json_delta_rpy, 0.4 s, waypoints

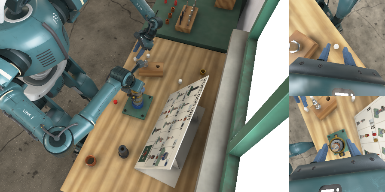R 427 58 177, 6 42 -91, 99 -14 0, 60. L 309 340 54, -39 -36 -85, -67 74 0, 40. Base. Camera 682 -443 1032, -20 47 -86, 93 36 -2

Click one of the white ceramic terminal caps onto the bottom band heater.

{"right": {"position": {"x": -0.5, "y": -4.9, "z": 8.9}, "rotation": {"roll": -0.1, "pitch": -0.1, "yaw": 0.0}}, "left": {"position": {"x": -2.1, "y": -2.4, "z": -8.9}}, "base": {"forward": -0.2, "left": -0.1, "turn_left": 0.0}}
